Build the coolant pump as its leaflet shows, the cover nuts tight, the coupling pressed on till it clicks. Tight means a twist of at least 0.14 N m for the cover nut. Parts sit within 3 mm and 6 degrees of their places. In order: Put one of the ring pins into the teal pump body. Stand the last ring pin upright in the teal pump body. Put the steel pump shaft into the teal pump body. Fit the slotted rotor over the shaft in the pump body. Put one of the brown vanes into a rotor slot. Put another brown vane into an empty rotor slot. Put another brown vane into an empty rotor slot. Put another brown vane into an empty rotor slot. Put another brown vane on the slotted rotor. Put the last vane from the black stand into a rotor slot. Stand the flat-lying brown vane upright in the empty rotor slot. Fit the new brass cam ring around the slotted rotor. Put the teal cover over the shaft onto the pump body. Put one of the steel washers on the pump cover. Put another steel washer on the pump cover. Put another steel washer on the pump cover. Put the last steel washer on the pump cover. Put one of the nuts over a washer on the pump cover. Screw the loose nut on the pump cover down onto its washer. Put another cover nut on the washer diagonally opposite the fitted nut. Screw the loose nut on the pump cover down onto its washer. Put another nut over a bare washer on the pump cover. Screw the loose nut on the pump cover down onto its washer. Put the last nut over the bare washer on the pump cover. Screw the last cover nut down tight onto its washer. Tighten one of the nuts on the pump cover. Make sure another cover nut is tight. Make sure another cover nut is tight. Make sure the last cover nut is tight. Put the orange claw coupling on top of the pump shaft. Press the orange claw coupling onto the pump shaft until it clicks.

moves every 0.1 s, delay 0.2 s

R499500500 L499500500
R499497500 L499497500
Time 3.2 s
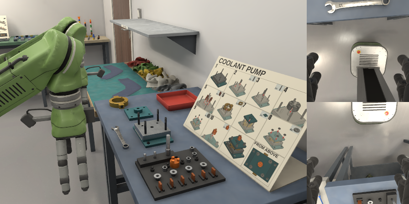C523 R455590375500600500475500597126t518426647i518574647m482574647r482426647e387554350 L438590451500600500525500403126t518574647i518426647m482426647r482574647e366553447

R499491500e500491500 L499491500e500491500
R499483499e500483500 L499482500e500483500
R500475499e500477500 L499475500e500477500
R499472500e501474500 L499473500e501474500
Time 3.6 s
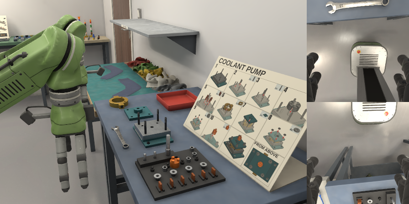C523 R455586375500600500475500597126t518426647i518574647m482574647r482426647e387550350 L438586451500600500525500403126t518574647i518426647m482426647r482574647e366549447

R499474500e500475500 L499475500e500475500
R499477500e500477500 L499477500e500477500
R500478500e500478500 L500478499e500478500
R500479500e500479500 L500478499e500479500
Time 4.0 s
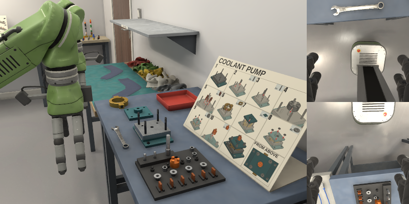C523 R455576375500600500475500597126t518426647i518574647m482574647r482426647e387540350 L438576451500600500525500403126t518574647i518426647m482426647r482574647e366539447

R499483500e500483500 L499483500e499482499
R499490500e499489499 L499490500e499489499
hold
hold
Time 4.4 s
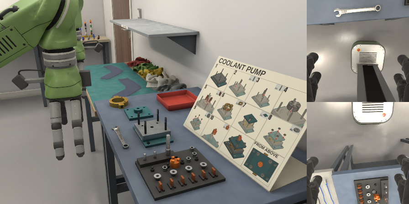C523 R455569375500600500475500597126t518426647i518574647m482574647r482426647e387533350 L438569451500600500525500403126t518574647i518426647m482426647r482574647e366532447

hold
hold
L508499508
L518497517
L530496526
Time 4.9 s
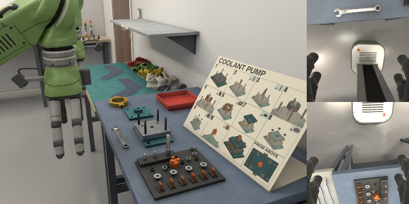C523 R455569375500600500475500597126t518426647i518574647m482574647r482426647e387533350 L438569451500600500525500403126t518574647i518426647m482426647r482574647e367531447

L538495533
L543494541
L543494544501499499500
L532494538500491500500
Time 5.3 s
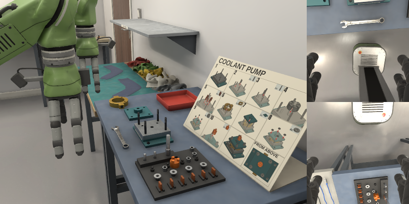C523 R455569375500600500475500597126t518426647i518574647m482574647r482426647e387533350 L452568463499600499525499403126t518574647i518426647m482426647r482574647e383529450

L520495529500481500500
L512496524500470501500
L508496523500463501500
L507496525499459502500e515494514
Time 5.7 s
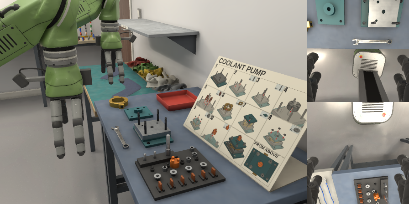C523 R455569375500600500475500597126t518426647i518574647m482574647r482426647e387533350 L464566477498600498542499409126t518574647i518426647m482426647r482574647e396526457

L506497527498457502500e513491516
L505497528497457501500
L503497528497457501500
L500496528497456500500
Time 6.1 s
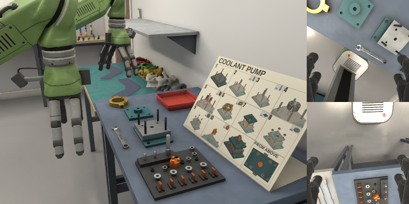C523 R455569375500600500475500597126t518426647i518574647m482574647r482426647e387532350 L467565488496600494586500449126t518574647i518426647m482426647r482574647e402524463

L497497528497456500500
L495497527496456499500
L494496527496456499500
L493496527497456499500
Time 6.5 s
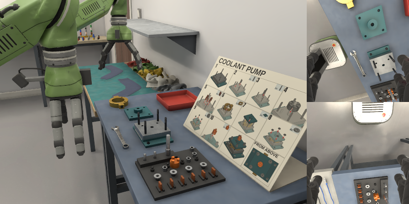C523 R455569375500600500475500597126t518426647i518574647m482574647r482426647e387532350 L468564500501599487600500510126t518574647i518426647m482426647r482574647e404526471

L493497527497457498500
L493498526497457497500
L493497525498457497500
L493497523499460497500
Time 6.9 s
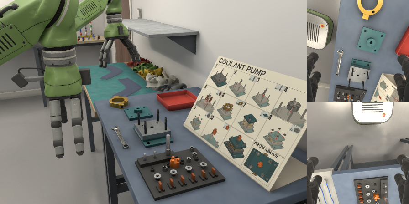C523 R455569375500600500475500597126t518426647i518574647m482574647r482426647e387532350 L466563511512598486575500567126t518574647i518426647m482426647r482574647e402532476

L493497521499465497500
L495498517499471498500
L496498512500478498500
L497499506500488499500
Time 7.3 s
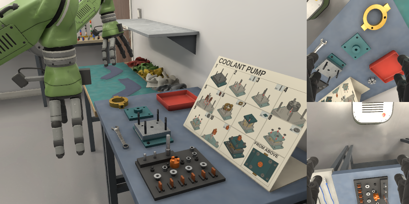C523 R455569375500600500475500597126t518426647i518574647m482574647r482426647e387532350 L464562521522597493529500596126t518574647i518426647m482426647r482574647e401538479

hold
hold
hold
hold
